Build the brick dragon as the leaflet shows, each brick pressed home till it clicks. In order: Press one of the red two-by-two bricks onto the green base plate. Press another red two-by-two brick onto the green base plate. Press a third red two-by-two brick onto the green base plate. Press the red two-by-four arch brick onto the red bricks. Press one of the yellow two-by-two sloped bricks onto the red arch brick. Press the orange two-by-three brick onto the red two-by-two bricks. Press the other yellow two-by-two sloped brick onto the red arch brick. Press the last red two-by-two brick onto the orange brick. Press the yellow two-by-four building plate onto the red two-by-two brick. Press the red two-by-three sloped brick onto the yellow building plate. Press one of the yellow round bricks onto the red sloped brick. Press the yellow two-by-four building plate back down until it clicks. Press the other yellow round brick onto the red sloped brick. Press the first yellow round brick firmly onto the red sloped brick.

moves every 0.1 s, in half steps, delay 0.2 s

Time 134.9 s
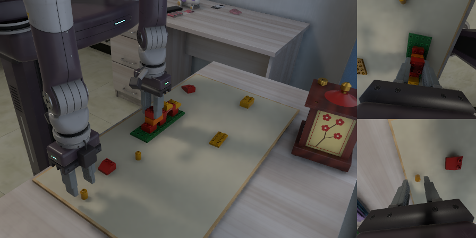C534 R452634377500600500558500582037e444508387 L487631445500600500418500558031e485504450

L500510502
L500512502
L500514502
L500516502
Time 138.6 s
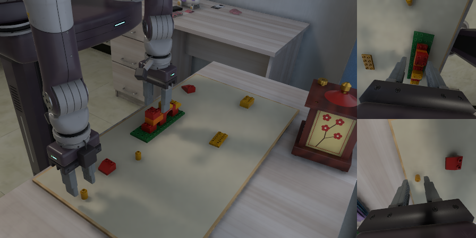C534 R452634377500600500558500582037e444508387 L494624444500600501418500557054e489498455

L571514487498496500500
L575516485
L577518483500496498500
L577518483500496498500
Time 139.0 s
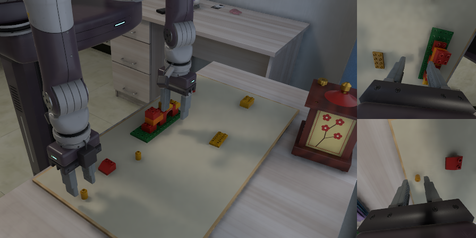C534 R452634377500600500558500582037e444508387 L510628440499600500417499555054e499504456

L573514487
L568512491500498498500
L558512491500496498500
L550512490
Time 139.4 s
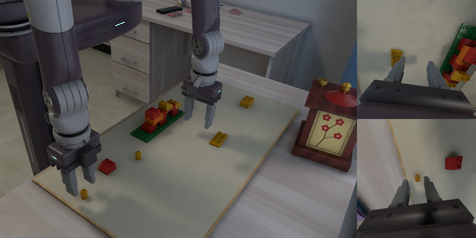C534 R452634377500600500558500582037e444508387 L524632437499600500415499553054e508510458

L540514492498498498500
L530514493
L516516497
L504514498
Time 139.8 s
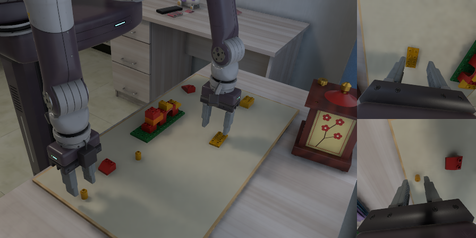C534 R452634377500600500558500582037e444508387 L535635435499600500414499552054e513516458

L500508500
hold
hold
hold
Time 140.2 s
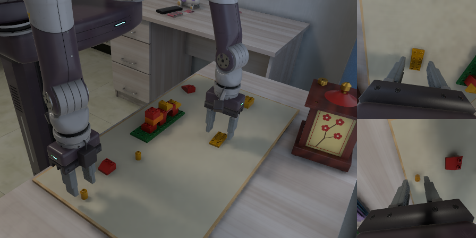C534 R452634377500600500558500582037e444508387 L536638434500600500414500552054e513519458

L498504502
L498510500
L498510500
L500508502
L500510502
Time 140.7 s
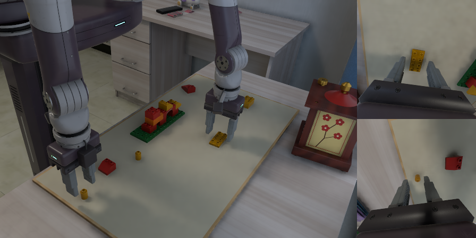C534 R452634377500600500558500582037e444508387 L536639434500600500414500552054e514520458

L498510502
L498508500
L498508500
L498506500
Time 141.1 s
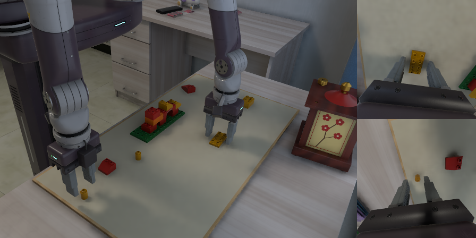C534 R452634377500600500558500582037e444508387 L536642434500600500414500552054e514522457

L498506502
hold
hold
L500498502500500500493
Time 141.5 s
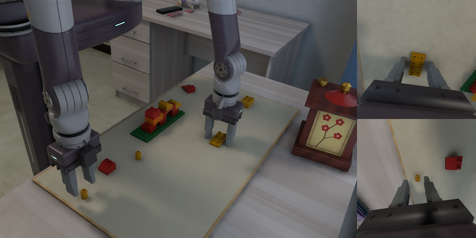C534 R452634377500600500558500582037e444508387 L536643434500600500414500552054e514524457

hold
L500496502
L500496502500500500460
L500498502500500500460
